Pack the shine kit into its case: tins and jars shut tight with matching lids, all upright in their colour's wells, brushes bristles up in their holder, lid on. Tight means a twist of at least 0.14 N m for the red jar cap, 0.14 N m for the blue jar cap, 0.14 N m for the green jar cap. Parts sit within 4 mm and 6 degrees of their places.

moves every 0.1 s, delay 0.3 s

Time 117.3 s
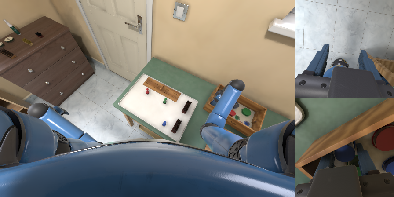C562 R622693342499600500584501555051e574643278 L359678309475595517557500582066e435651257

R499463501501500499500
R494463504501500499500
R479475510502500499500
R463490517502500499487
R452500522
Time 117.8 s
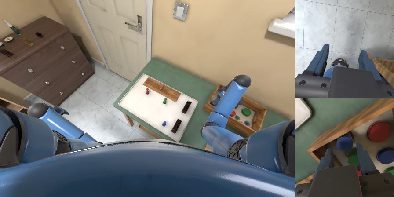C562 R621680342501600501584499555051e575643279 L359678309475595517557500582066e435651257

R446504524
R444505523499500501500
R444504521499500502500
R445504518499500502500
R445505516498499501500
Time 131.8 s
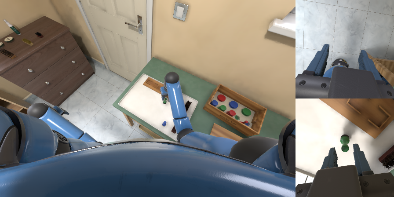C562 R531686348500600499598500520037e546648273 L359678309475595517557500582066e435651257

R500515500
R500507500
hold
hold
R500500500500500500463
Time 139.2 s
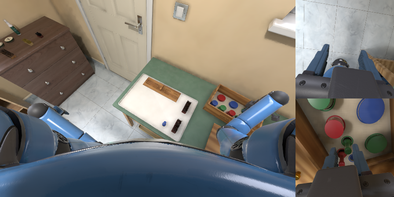C562 R656681317501600500574499567034e591638274 L359678309475595517557500582066e435651258

R440499513503500498500
R441500510504500498500
R439502506504500499500
R438503503504499499500
R438502501503499500500
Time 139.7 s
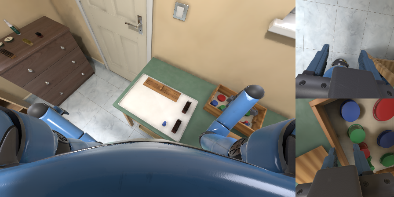C562 R625678325505600504573494568037e573647269 L359678309475595517557500582066e435651257

R438501499502500501500
R438501496502500502500
R438502492501499503500
R438504488499499504500
R438506486
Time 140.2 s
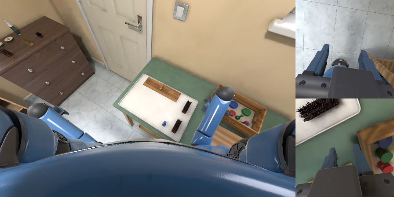C562 R591678326506599510573488567037e556651255 L359678309475595517557500582066e435651257

R439506484498500503500
R440506481497500504500
R442506478497499503500
R444507476497499502500
R450507476497500502500
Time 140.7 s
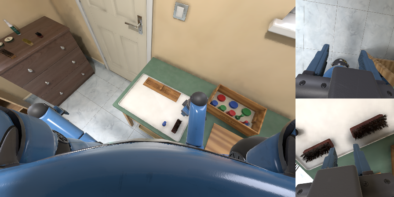C562 R557680318502600508573493568037e551651240 L359678309475595517557500582066e435651257

R457506478498500502500
R469504483
R480503489499500501500
R490502495
R497500498499500501500
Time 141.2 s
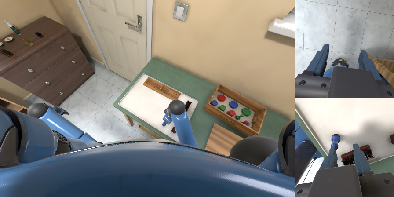C562 R530684306500600504572497569037e557650233 L359678309475595517557500582066e435651258

hold
R500500500
R500502500
R500512500498500500500
R500524499497500499500
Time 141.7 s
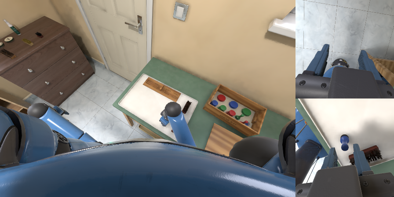C562 R526684304499600503572499569037e558650233 L359678309475595517557500582066e435651257

R501531500
R501532500
R501525500
R500515499
R500507500
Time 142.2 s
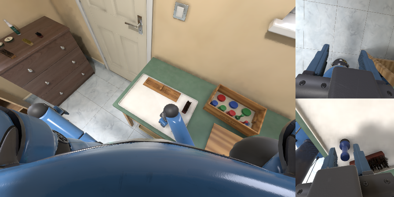C562 R527695304500600500572500569037e558650232 L359678309475595517557500582066e435651257

hold
hold
R500499500500500500463
hold
hold
hold
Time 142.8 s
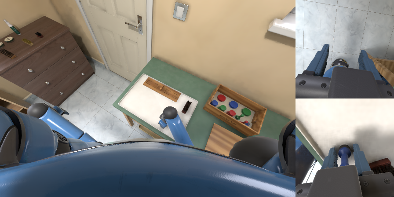C562 R527701304500600500572500569037e559650231 L359678309475595517557500582066e435651257

hold
hold
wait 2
R501485500
R504471501500502500500
R516469507500512500500
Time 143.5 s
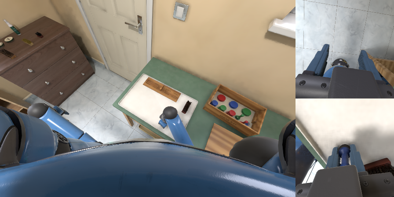C562 R527701304500600500572500569024e559650231 L359678309475595517557500582066e435651257

R530472515500522500500
R543479520501528500500
R551486522503532500500
R554488520504534500500
R556488518505533499500
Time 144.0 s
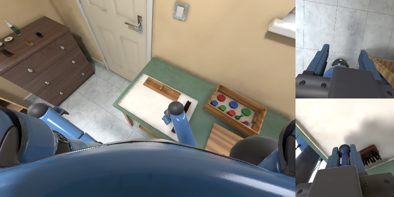C562 R534689308499600501583500555024e556650233 L359678309475595517557500582066e435651258

R557488517505532499500
R558488515504532499500
R559489511504531499500
R559490508504530499500
R559493505503530499500
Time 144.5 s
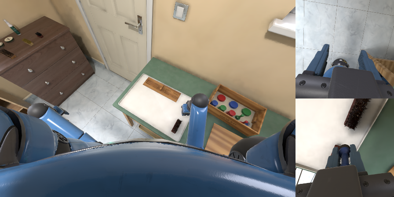C562 R563681318500600508600500497024e550651240 L359678309475595517557500582066e435651258

R559495504502529499500
R559497503501529500500
R560498501500529501500
R561499498499528502500
R562500494498528503500
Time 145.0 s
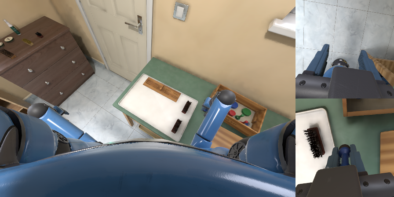C562 R595676322506599513582502443024e554651252 L359678309475595517557500582066e435651257

R561500491498528503500
R559499489498528503500
R556499487497527504500
R555499485496527505500
R555499483497527504500
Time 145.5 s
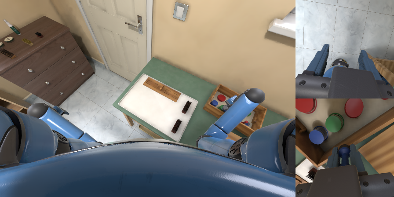C562 R629676320506600507541504409024e571648266 L359678309475595517557500582066e435651257

R555499483498527502500
R550500483499524500500
R542500484500520499500
R530500488500515499500
R518501492500509499500
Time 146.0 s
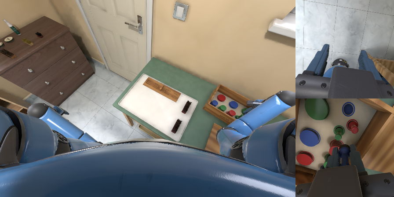C562 R659675311499600500490500400024e593638272 L359678309475595517557500582066e435651257

R508501496500504499500
R502500499
hold
hold
R500511500
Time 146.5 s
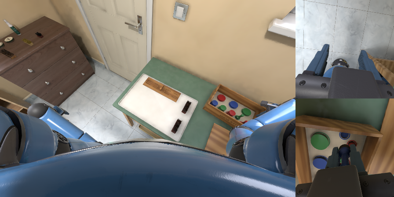C562 R674676306500600500467500406024e603632272 L359678309475595517557500582066e435651257

R500523499
R499531499
R499534499
R499531499500500500500
R500525499
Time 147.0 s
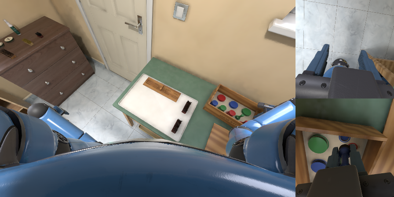C562 R674682306500600500466500406024e602632272 L359678309475595517557500582066e435651257

R501517500
R500510500
hold
hold
hold
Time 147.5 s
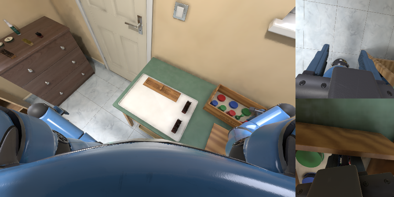C562 R674697305500600500466500406024e601633271 L359678309475595517557500582066e435651257

hold
R500502500
R501505500
R501505500
R500503500
R500502500
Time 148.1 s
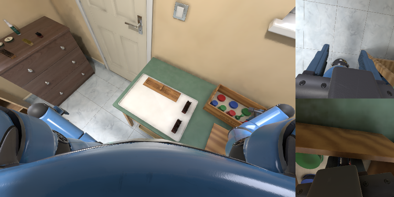C562 R673698305500600500466500406024e601633271 L359678309475595517557500582066e435651257

hold
hold
R500502500
R500505501500500500514
R500504501500500500510
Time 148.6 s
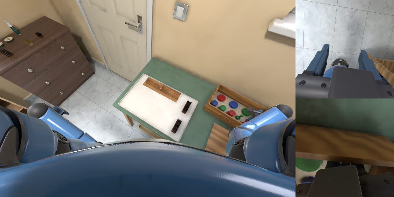C562 R674699305500600500466500406024e602633271 L359678309475595517557500582066e435651257

hold
hold
R500500501
R500487500
R499470500
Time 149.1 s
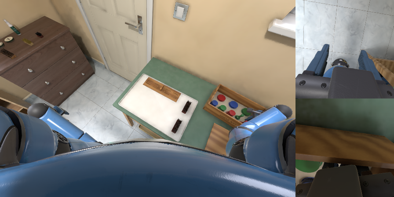C562 R674700306500600500466500406034e603632272 L359678310475595517557500582066e435651258

R495456502500498500500
R488453506500495499516
R473466513499490498500
R457483520499485497500
R448495524499481497500
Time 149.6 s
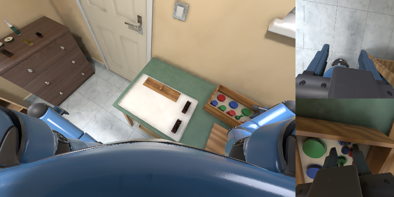C562 R672686306501600500469500405034e601633271 L359678309475595517557500582066e435651257

R444500524499480496500
R442501521500479496500
R440500518500479496500
R440499517500479496500
R439499516501479496500
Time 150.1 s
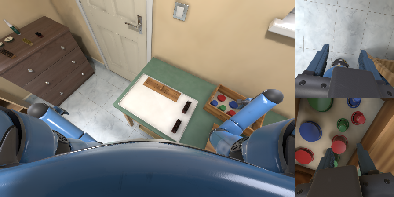C563 R647679318508600500500500400050e584642271 L359678309475595517557500582066e435651257

R439500514502478496500
R439501512502478496500
R438501510502478496500
R437502508502477497500
R438509506503477497500
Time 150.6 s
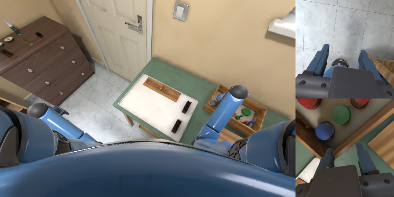C562 R613678326516598507540500408050e563650263 L359678309475595517557500582066e435651257

R440517505504478497500
R446522503504480498500
R456522502503482499500
R469517501502487499500
R481511500501492500500
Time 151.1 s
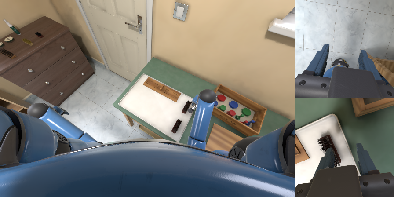C562 R580683330518596519574499433050e551652247 L359678309475595517557500582066e435651257

R491505500
R497502500501499500500
hold
hold
R505503510
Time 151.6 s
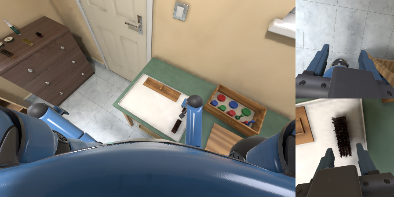C562 R568690331516596524584500446050e551651239 L359678309475595517557500582066e435651257

R509508518500501501500
R507517515
R504523508
R502520503
R501513501
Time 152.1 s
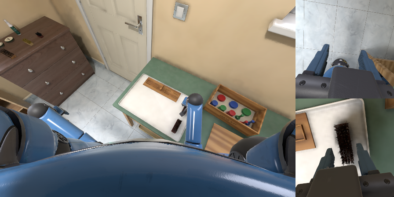C562 R570692336516596525584500446050e551651242 L359678309475595517557500582066e435651258

R500506500
hold
hold
R500500500500500500460
R500500499500500500460
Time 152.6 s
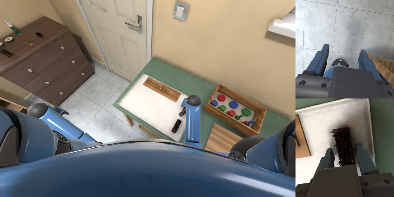C562 R571701337515596525584501445050e551652244 L359678309475595517557500582066e435651258

R500499499500500500460
R500499500
R500500500500500500460
R500500500500500500490
R500500500500500500490
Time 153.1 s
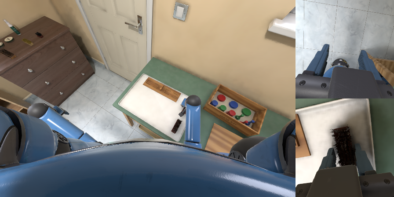C562 R571700337516596525584501446038e551651243 L359678309475595517557500582066e435651257

R500500500500500500490
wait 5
R496489504500497499500
R491478511500492499500
R479479525500481500500
R466484538500471501500
R459487544500467500500
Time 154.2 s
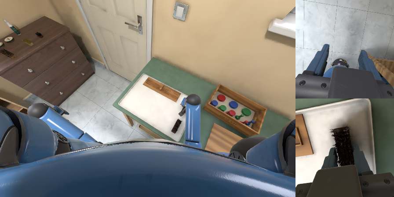C562 R569697338516595525586500449036e551652244 L359678309475595517557500582066e435651257

R457489545500466500500
R455491542500466500500
R453492540500467501500
R452495539500467501500
R451498538500466501500
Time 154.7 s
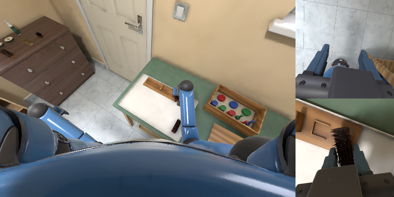C563 R549689360500596529600499503036e551650262 L359678309475595517557500582066e435651257

R450500537501467501500
R451500535501468500500
R456503531500471500500
R463506526500475501500
R476508516501484501500
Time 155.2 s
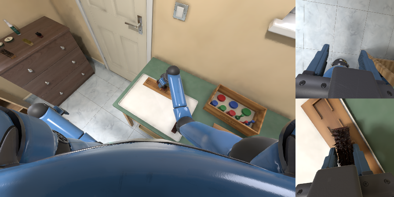C562 R522688381482596523579500562036e546643286 L359678309475595517557500582066e435651257

R488508507501492500500
R496505502
hold
hold
hold
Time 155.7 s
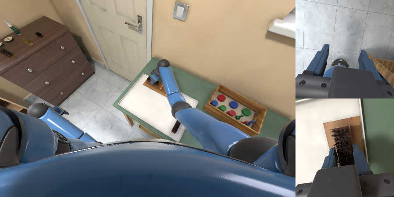C563 R508692391475596516554500584036e540632303 L359678309475595517557500582066e435651257

R500506500505500499500
R500510500509500498500
R500510500506501499500
R500507500502501500500
R501506500
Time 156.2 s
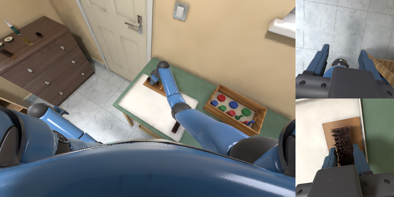C563 R508694390477595521554495584036e539633302 L359678309475595517557500582066e435651257

R501505501
R501502500
R500500498
hold
R500500498
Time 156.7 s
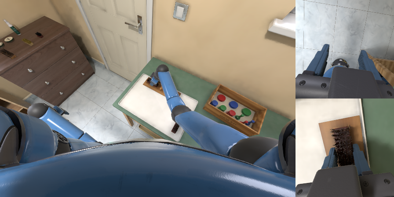C563 R508697391477594524555492583036e539635299 L359678309475595517557500582066e435651257

R501501498498500500500
R501502499496500501500
R500502501494500501500
R500502502494500501500
R500501501496500501500
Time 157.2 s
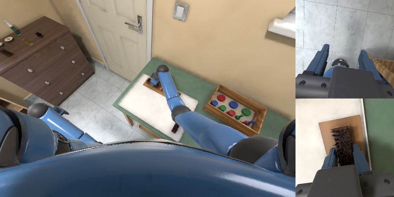C562 R508698390477595522555494584036e540635299 L359678309475595517557500582066e435651257

R500500500
hold
hold
hold
R500501500
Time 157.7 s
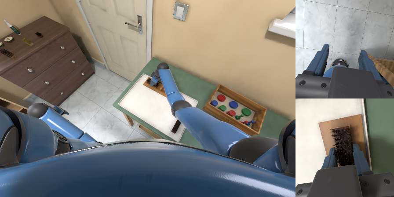C562 R508699391475596516555500584036e539631304 L359678309475595517557500582066e435651257

R500501500500500500516
R500500500
hold
hold
hold
hold
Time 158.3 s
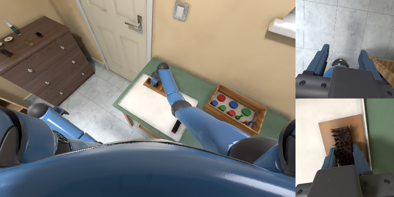C562 R508699391475596516555500584038e539631304 L359678309475595517557500582066e435651257

R500498500
R500485500
R500471499
R502468494500503500500
R506473487499507499500
R516487471498515498500
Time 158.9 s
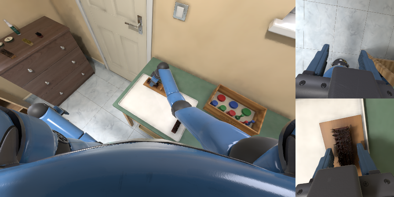C563 R508696391475596516555500584052e539631304 L359678309475595517557500582066e435651257

R525499456497522497503
R530504447496526496500
R531504445495528496500
R530505444494528497500
R528505445494528498495
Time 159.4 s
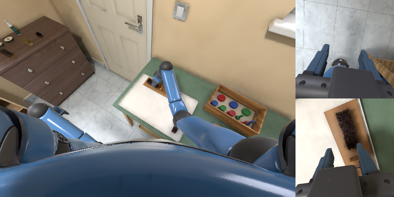C563 R515686378482597518571500570052e542640290 L359678309475595517557500582066e435651257

R527505444494528498500
R527505443494528498500
R526505442494529499505
R524504440494529500500
R523504440494529500500
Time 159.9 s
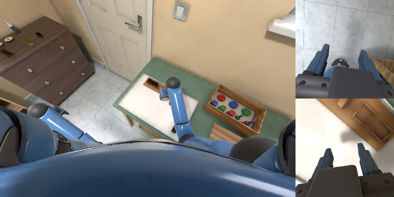C562 R530687348496599515597501524055e548650264 L359678309475595517557500582066e435651257

R522505441494528500500
R519504446495526501500
R515502453495522502500
R510502467496516501500
R506502481498510500500
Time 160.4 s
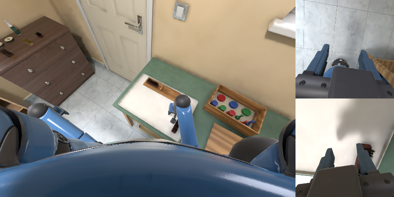C562 R543689316501600505595500470050e553651236 L359678309475595517557500582066e435651257

R503501492
R501501498499501500500
hold
hold
R498514501
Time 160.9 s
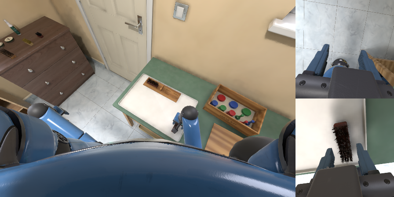C562 R548690300500600500584500446050e553648222 L359678309475595517557500582066e435651258

R497527502500501500500
R498526501
R500518500
R500509500
hold
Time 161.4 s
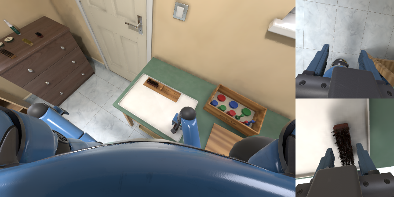C562 R548697301500600500584500446050e553648222 L359678309475595517557500582066e435651258

hold
R500500500501500500460
R500500500500500500460
R500499500500500500460
hold
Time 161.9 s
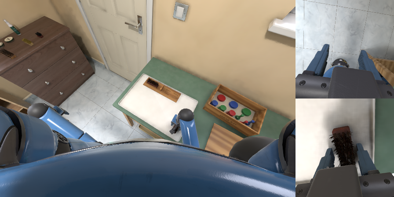C562 R547701301500600500584500445050e554648221 L359678309475595517557500582066e435651257

hold
R500500500500500500460
hold
hold
hold
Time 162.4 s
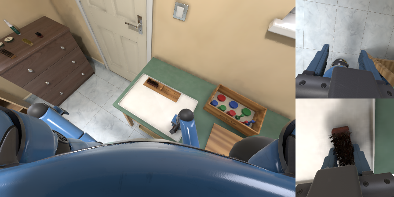C562 R547701301500600500584500445037e554648221 L359678309475595517557500582066e435651257

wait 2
R500491504500503500500
R500482511500508500500
R499484530500520500500
R498490547500532500500
R498494556499537500500
R497496558500539500500
R497496558501540500500
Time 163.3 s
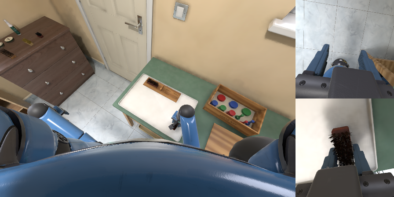C562 R547696308500600501574500433037e553649229 L359678310475595517557500582066e435651258

R498497557501539500500
R499497558501539500500
R499497558501539500500
R499498553501536500500
R499498545501530500500
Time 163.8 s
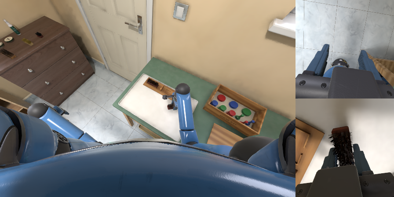C563 R546694339500600499509499400037e551651261 L359678309475595517557500582066e435651257

R498498531501521500500
R497498518501513500500
R498499507501506500500
hold
hold
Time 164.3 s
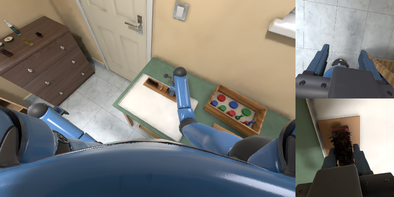C563 R545693365500600499450500413037e550643286 L359678309475595517557500582066e435651257

hold
R500505500505499499500
R500510500509499498500
R500509499507500498500
R499506499
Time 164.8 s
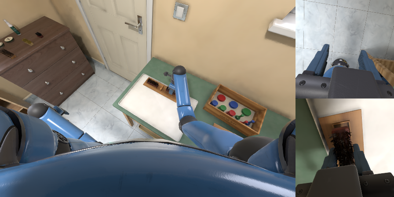C562 R545693367500600500445500416037e549642288 L359678309475595517557500582066e435651257

R499505500
R500506500
hold
R500501499
R500500497
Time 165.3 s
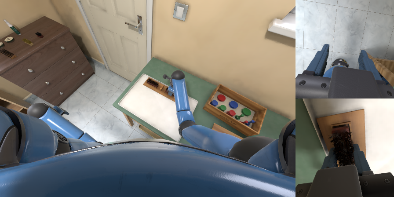C562 R545697367503600509446509416037e549645282 L359678309475595517557500582066e435651258

hold
R501501499498500501500
R501503500496500501500
R500503501494500501500
R500502501493500501500
